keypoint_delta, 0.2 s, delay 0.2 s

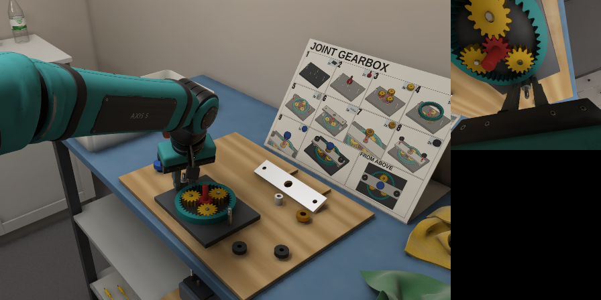R -93 551 783, -12 95 28, -92 0 -40, 25. Camera 591, 0 51 86, 100 1 0

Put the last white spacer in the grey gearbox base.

R499479500501500499501500499
